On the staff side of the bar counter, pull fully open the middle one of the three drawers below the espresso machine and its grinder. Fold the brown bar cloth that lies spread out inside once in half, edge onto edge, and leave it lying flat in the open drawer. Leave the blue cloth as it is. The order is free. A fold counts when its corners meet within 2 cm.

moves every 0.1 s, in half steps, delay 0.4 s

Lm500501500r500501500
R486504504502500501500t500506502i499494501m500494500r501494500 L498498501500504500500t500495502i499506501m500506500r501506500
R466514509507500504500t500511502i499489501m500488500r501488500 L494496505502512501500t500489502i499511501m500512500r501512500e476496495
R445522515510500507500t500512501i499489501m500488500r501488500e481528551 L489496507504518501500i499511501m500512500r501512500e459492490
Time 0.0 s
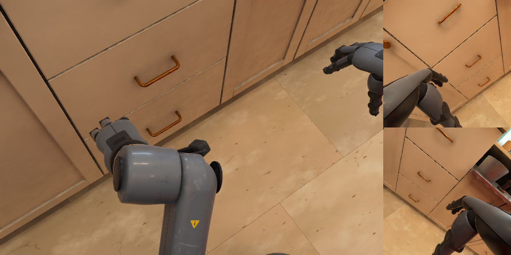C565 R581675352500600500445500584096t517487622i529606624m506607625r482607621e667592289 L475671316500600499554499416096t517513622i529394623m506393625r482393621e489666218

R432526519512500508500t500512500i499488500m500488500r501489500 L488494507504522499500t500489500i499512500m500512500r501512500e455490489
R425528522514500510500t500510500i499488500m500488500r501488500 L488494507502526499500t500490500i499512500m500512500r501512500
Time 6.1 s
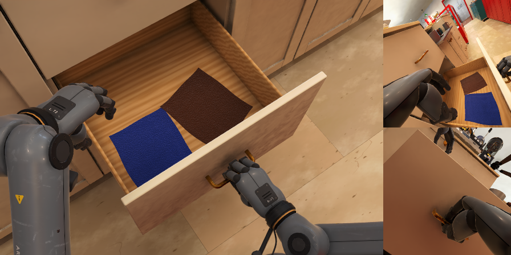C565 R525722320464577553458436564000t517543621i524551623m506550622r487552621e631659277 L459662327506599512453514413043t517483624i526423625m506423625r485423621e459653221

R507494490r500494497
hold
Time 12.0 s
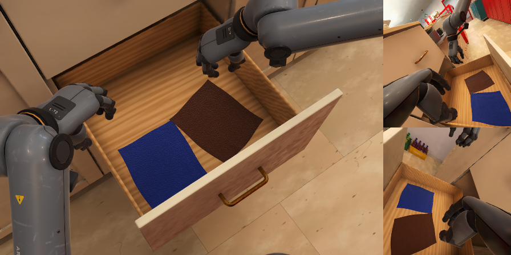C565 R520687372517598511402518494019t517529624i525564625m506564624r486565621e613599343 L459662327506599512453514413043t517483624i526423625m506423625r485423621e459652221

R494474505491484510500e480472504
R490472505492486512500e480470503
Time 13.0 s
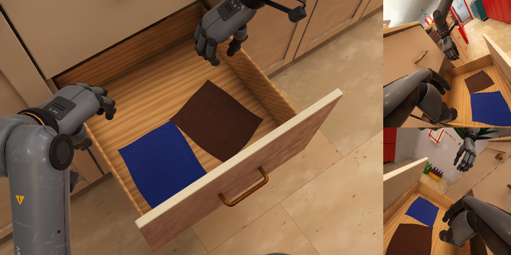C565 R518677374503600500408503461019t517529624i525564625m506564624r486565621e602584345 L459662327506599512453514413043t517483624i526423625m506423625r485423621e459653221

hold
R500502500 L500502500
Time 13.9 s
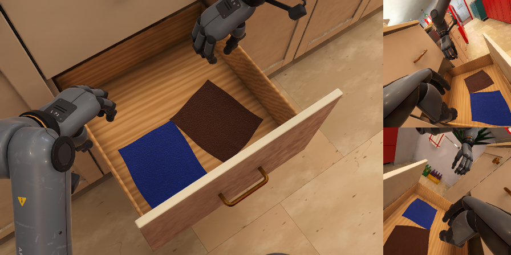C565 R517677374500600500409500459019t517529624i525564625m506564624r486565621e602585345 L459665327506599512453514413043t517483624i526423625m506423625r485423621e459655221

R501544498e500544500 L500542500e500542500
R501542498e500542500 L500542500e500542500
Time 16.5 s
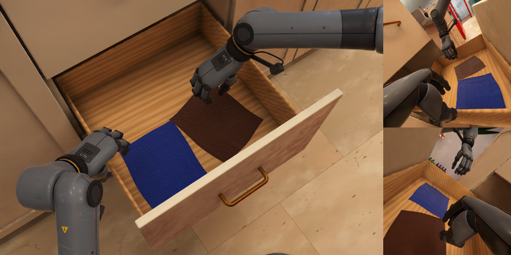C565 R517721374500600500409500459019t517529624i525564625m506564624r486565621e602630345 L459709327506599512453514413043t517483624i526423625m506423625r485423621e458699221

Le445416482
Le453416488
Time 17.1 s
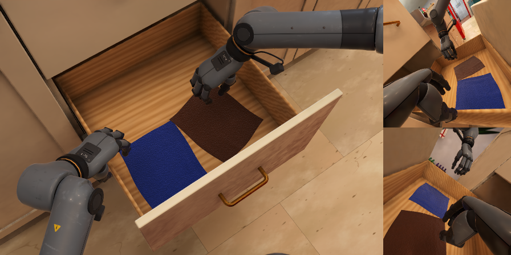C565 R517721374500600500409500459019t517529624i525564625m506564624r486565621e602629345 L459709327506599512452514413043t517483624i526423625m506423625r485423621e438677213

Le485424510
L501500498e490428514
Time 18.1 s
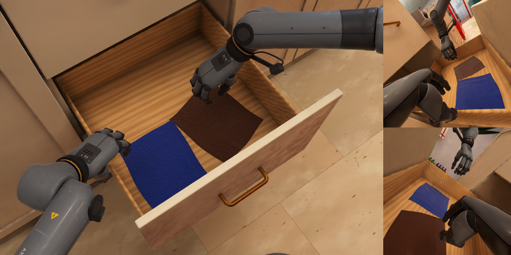C565 R517721374500600500409500459019t517529624i525564625m506564624r486565621e602630345 L459709327507599513453514413043t517483624i526423625m506423625r485423621e428637218

Le515452527
L498500499498500501500
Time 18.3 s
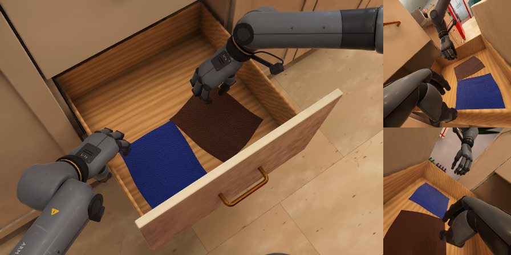C565 R517721374500600500409500459019t517529624i525564625m506564624r486565621e602629345 L459709327507599513453515413043t517483624i526423625m506423625r485423621e429630220

Le505486510
R500500500
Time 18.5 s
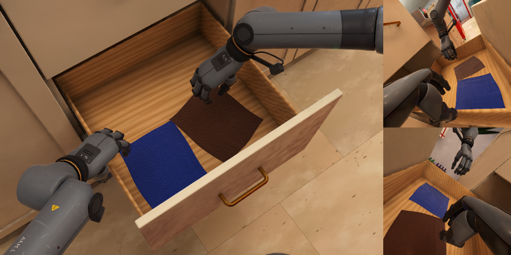C565 R517721374500600500409500459019t517529624i525564625m506564624r486565621e602630345 L459709327507599513453515413043t517483624i526423625m506423625r485423621e430624223

hold
hold
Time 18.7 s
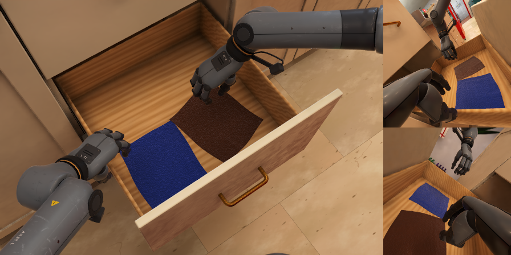C565 R517721374500600500409500459019t517529624i525564625m506564624r486565621e602630345 L459709327507599513453515413043t517483624i526423625m506423625r485423621e432619225

hold
Le506486508
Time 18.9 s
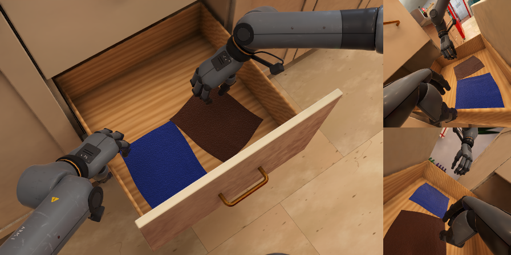C565 R517721374500600500409500459019t517529624i525564625m506564624r486565621e602630345 L459709327506599512453514413043t517483624i526423625m506423625r485423621e432617226

Le511474518
Le513472519
Le513476519
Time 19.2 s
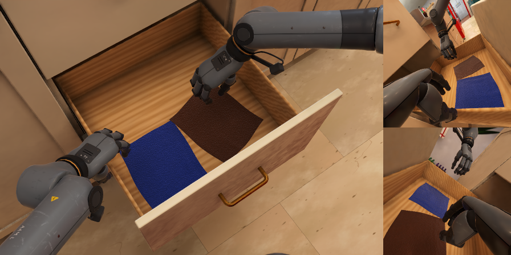C565 R517721374500600500409500459019t517529624i525564625m506564624r486565621e602630345 L459709327506599512453514413043t517483624i526423625m506423625r485423621e432617227

Le512478516
hold
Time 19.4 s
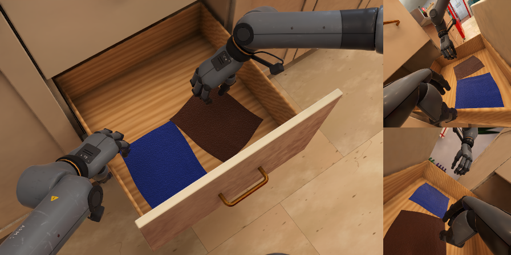C565 R517721374500600500409500459019t517529624i525564625m506564624r486565621e602630345 L459709327506599512453514413043t517483624i526423625m506423625r485423621e433616227

hold
hold
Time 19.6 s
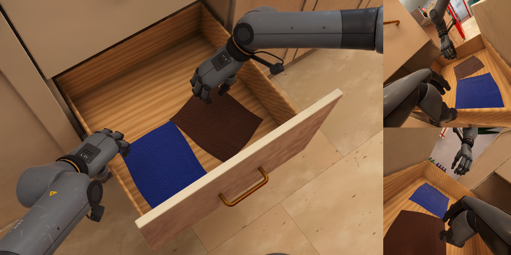C565 R517721374500600500409500459019t517529624i525564625m506564624r486565621e602630345 L459709327506599512453514413043t517483624i526423625m506423625r485423621e434613229

R500524500500492500500t500495500i501506500m500505500r500505500
R500552500500484500500t500489500i501511500m500511500r499510500
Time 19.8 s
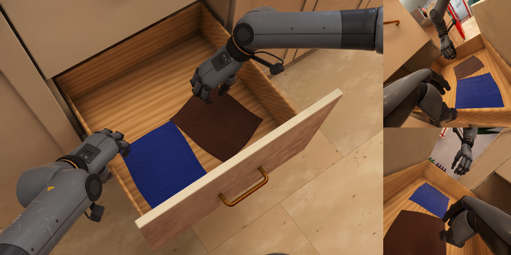C565 R517721374500600500409500459019t517529624i525564625m506564624r486565621e602630345 L459709327506599512453514413043t517483624i526423625m506423625r485423621e435611231

R500578500498476499500t500488500i501511500m500512500r499510500e462558508
R498592499500474500500t500492500m500508500r499508500e453568503
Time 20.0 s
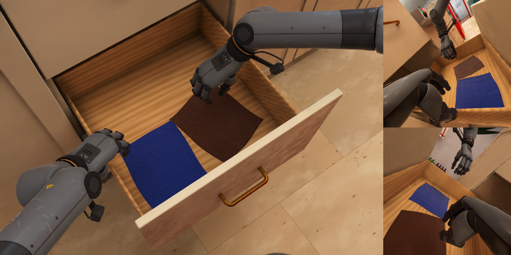C565 R517721374500600500409500459019t517529624i525564625m506564624r486565621e602630345 L459709327506599512453514413043t517483624i526423625m506423625r485423621e436610231

R499588498500478500500e457566498 Le501498502
R500572500500486500500i500501500e466556494
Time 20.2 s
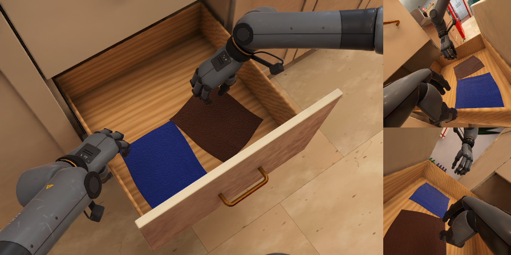C565 R517723374500600500410500457021t516528624i525565625m506565624r486566621e601631345 L459709327506599512453514413043t517483624i526423625m506423625r485423621e436610231

R499548502501492502500e476538495
R500534500
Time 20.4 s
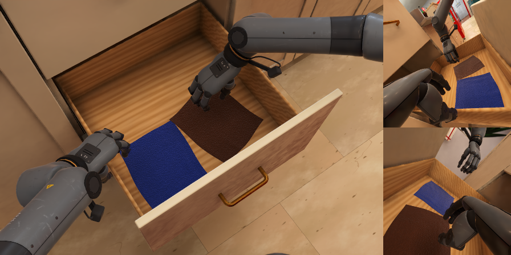C565 R517731375500600499414500450037t517520624i526574625m506574624r485573621e597637346 L459709327506599512453514413043t517483624i526423625m506423625r485423621e436610231

R500520500
R500514500
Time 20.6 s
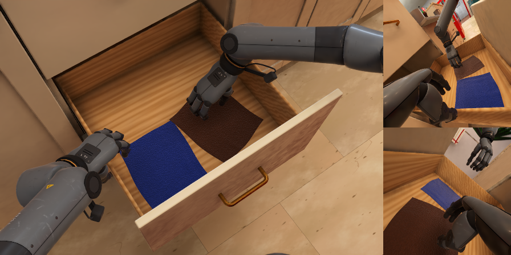C565 R517741374500600499418500442043t516517624i526576625m506577624r485576621e592645346 L459709327506599512453514413043t517483624i526423625m506423625r485423621e436610231

R500508500
hold
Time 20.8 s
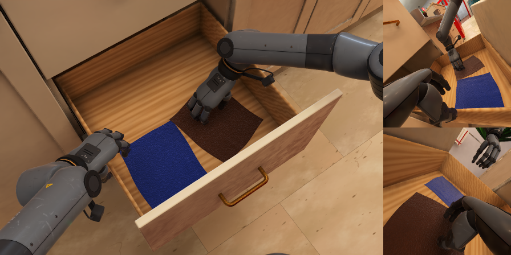C565 R517747374499600499420499440043t516517624i526576625m506577624r485577621e589650345 L459709327506599512453514413043t517483624i526423625m506423625r485423621e436610232

R500500500
hold
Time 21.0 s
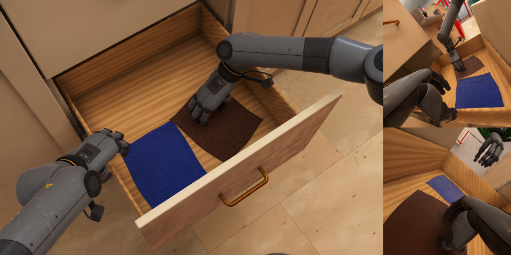C565 R517749374499600499420499439044t516517624i526576625m506577624r485577621e589651345 L459709327506599512453514413043t517483624i526423625m506423625r485423621e436610232

hold
R500502500t501500500
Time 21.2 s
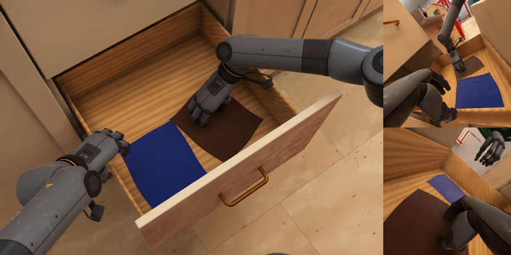C565 R517750374499600499420499439044t516517624i526576625m506577624r485577621e588652345 L459709327506599512453514413043t517483624i526423625m506423625r485423621e436610232

hold
R500504500
R500504500500502500500
R502504499500508500500
R502504501498514499500
R504504501498520499500
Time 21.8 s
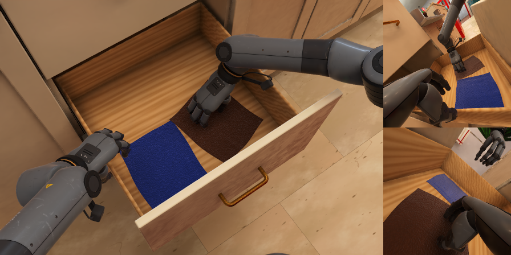C565 R517750374499600500420499440044t517517624i526576625m506577624r485577621e588652345 L459709327506599512453514413043t517483624i526423625m506423625r485423621e436610232

R504504499500526500500 L500500500
R504504499500528500500
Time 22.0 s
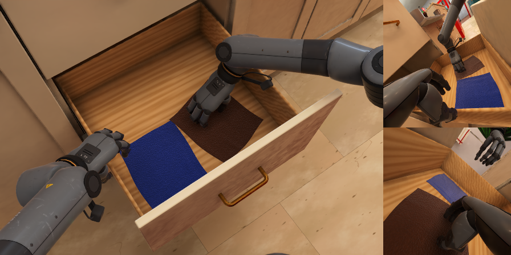C565 R516750374499600500420499440044t517516624i526576625m506577624r485577621e588652345 L459709327506599512453514413043t517483624i526423625m506423625r485423621e436610232

R504504501498530499500
R504506501498530499500
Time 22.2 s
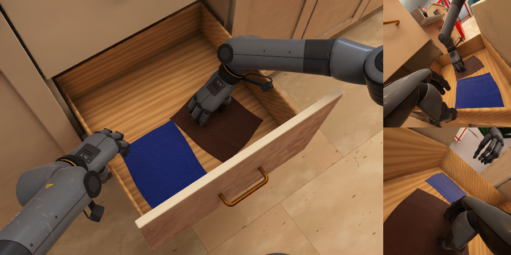C565 R517750375500600500417500444044t517517624i526577625m506577624r485577621e589651345 L459709327506599512453514413043t517483624i526423625m506423625r485423621e436610232

R504504501500528500500
R504504499500524500500
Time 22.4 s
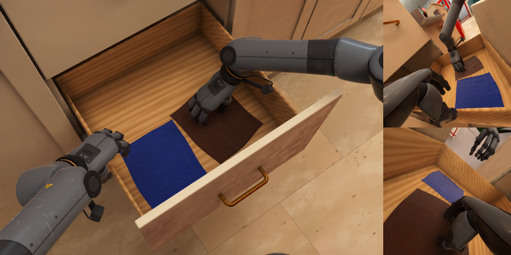C565 R517750375500600500412500452044t517517624i526577625m506577624r485577621e592650345 L459709327506599512453514413043t517483624i526423625m506423625r485423621e436610232

R504506501499518502500
R504506499500510500500i500501499
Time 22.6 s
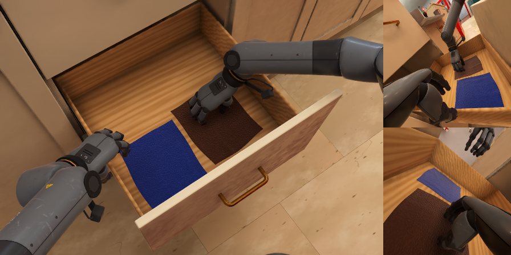C565 R517750375500600500408500461043t517517624i526577625m506577624r485577621e594648346 L459709327506599512453514413043t517483624i526423625m506423625r485423621e436610232

R502506499500504500500
hold
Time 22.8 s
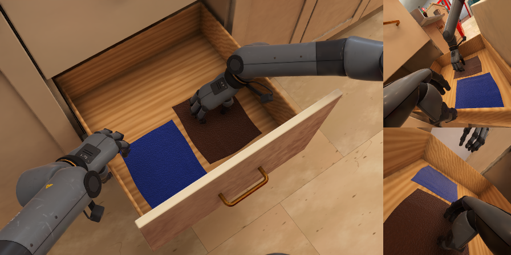C565 R517750375500600500404500471043t517517624i526577625m506577624r485577621e595646346 L459709327506599512453514413043t517483624i526423625m506423625r485423621e436610232

Ri500500501
R501504498 L504502501
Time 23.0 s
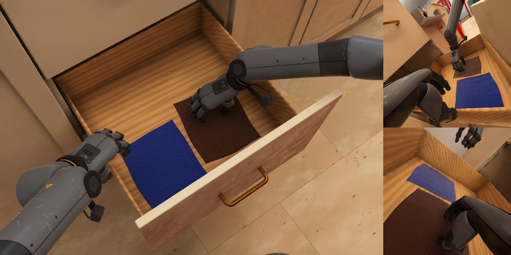C565 R518750375500600500402500478043t517517624i526577625m506577624r485577621e596645346 L459709327506599512453514413043t517483624i526423625m506423625r485423621e436610232

R501500498t500498500 L520510510500506500500
R500496500 L542520521498512501500
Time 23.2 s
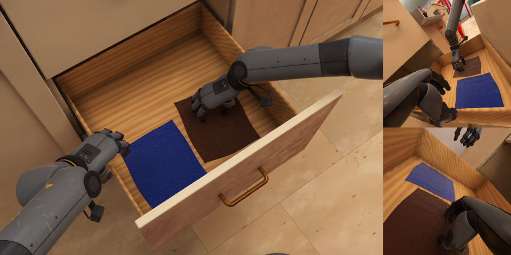C565 R518750375500600500402500480043t517517623i526577624m506577624r485577621e596645346 L459709327506599512453514413043t517483624i526423625m506423625r485423621e436610232

R498494506498496499500t500499500 L564530529497516503500
R495496511500494500500 L581536537497520503500
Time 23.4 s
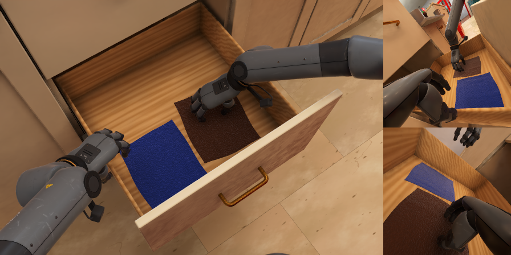C565 R518750375500600500402500480043t517517623i526578625m506577624r485577621e596645346 L459709327506599512453514413043t517483624i526423625m506423625r485423621e436610232

R494500515500492500500t500501500 L588540541497524503500e531524580
R491500516500492500500 L590540541497524503500
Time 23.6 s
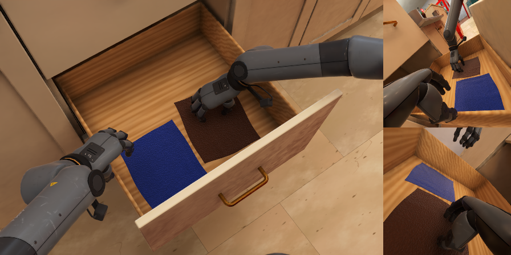C565 R518750375500600500402500480044t517517624i526577625m506577624r485577621e596645346 L462710328507599512450514414043t517483624i526423625m506423625r485423621e436611233

R493500517500492500500 L592540542497524503500
R492498514500492500500 L594542542497524503500
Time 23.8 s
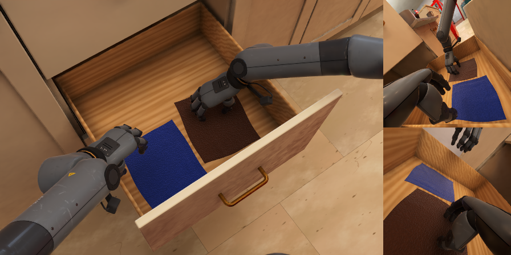C565 R517749376500600500402500478045t517516623i526577625m506577624r485577621e596645346 L469714331506599510444512418043t517483624i526423625m506423625r485423621e438612239

R494498515500492500500 L592542542499524504500
R494500515500492500500 L592542542499524504500e553552568
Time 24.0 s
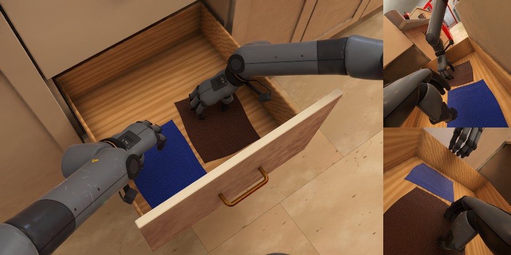C565 R517750378500600500403500475044t517516624i526577625m506577624r485577621e595646346 L479718336506600508437510423043t517483624i526423625m506423625r485423621e441615248

R493500517500492500500 L591540544497524503500
R491500516500492500500 L593540544497524503500
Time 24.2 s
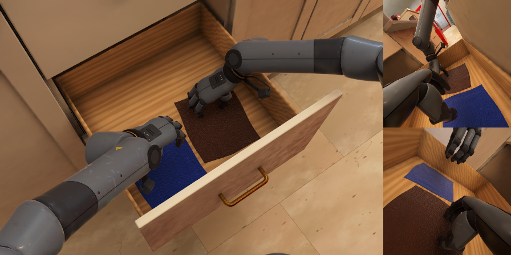C565 R516750380500600500404500472044t517517624i526577625m506577624r485577621e594648346 L489723340505600506430508429043t517483624i526423625m506423625r485423621e445618256

R491500516500492500500 L592542542499524504500
R494500515500492500500 L589540539499524504500e575568543
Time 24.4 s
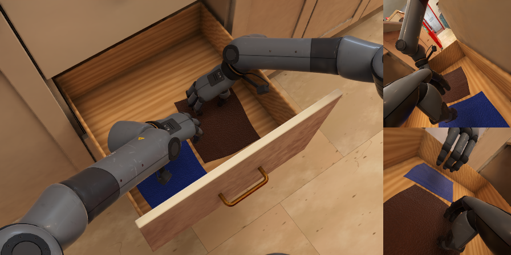C565 R515750381500600499405500469044t517517624i526577625m506577624r485577621e592650345 L499727345504600504424506436043t517483624i526423625m506423625r485423621e449624263

R495500515500494500500 L564542529499518504500
R494498513500494500500 L539546518499510502500
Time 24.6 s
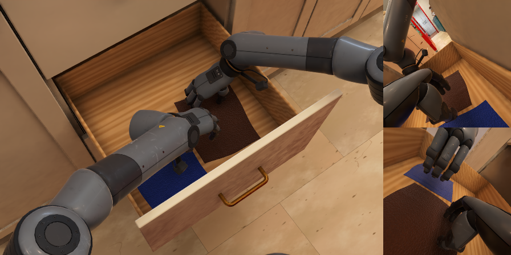C565 R514749383500600499406500466044t517517624i526577625m506577624r485577621e590652345 L509732350503600502418504443043t517483624i526423625m506423625r485423621e455631270

R493500510500494500500 L514540508
R493500508500494500500 L503528503
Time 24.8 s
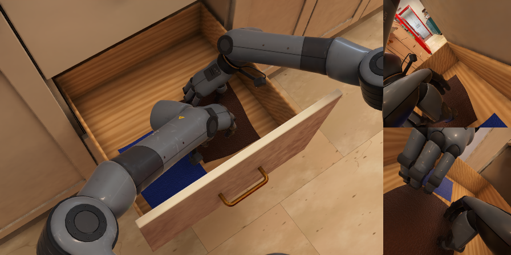C565 R513750385500600499407500463044t517517624i526577625m506577624r485577621e587654345 L518737354502600501413502451043t517483624i526423625m506423625r485423621e462639275

L499512502
hold
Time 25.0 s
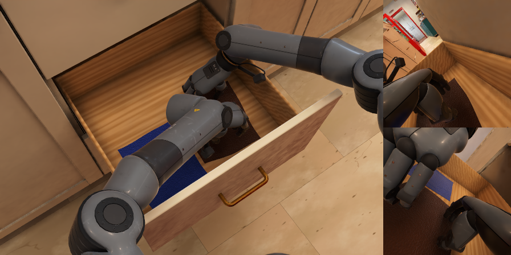C565 R513750386500600499408499462044t517517624i526577625m506577624r485577621e585655344 L525741357500600500410500456043t517483624i526423625m506423625r485423621e470646279

hold
R500498500
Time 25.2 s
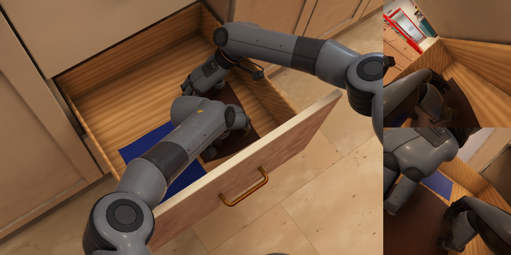C565 R512750387500600499409499459044t517517624i526577625m506577624r485577621e582656343 L526745357501600500410500457043t517483624i526423625m506423625r485423621e474651280

hold
R502502501502502501500 L501504498
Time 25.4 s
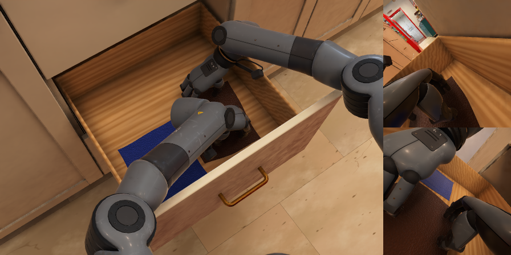C565 R512750388500600499409499458044t517517624i526577625m506577624r485577621e581657343 L526747357501600500410500457043t517483624i526423625m506423625r485423621e474653280

R501506502 L501506498500502500500
R501510502 L501508498
R500510500 L500508500500502500500
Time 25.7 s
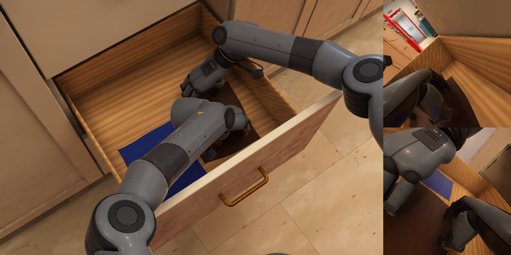C565 R512750388500600499409499458044t517517624i526577625m506577624r485577621e581657343 L526746358501600500410500456043t517483624i526423625m506423625r485423621e474652280

R502510501 L501510498
L500510500
